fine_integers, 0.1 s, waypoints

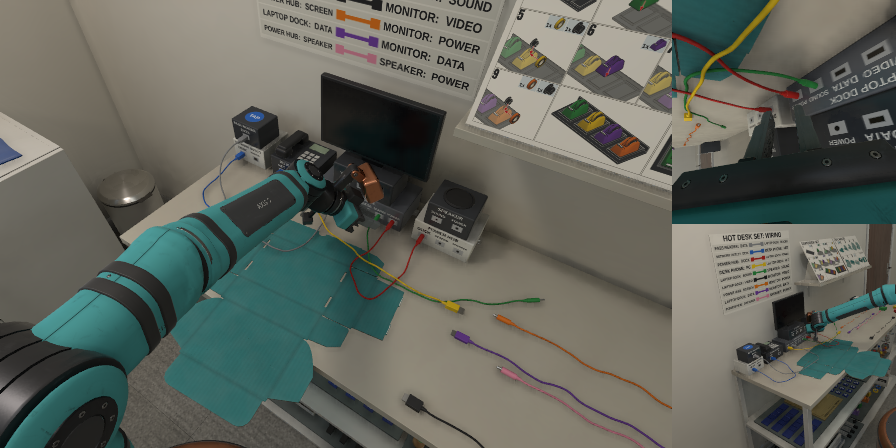R 768 122 899, 64 -40 -66, 54 84 1, 26. Camera 226 -213 1555, 53 43 -73, 66 -76 3
76799,12222,89902,6466,22096,-2873,2582

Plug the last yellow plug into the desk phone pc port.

76426,5897,90157,9493,21124,-4423,2582
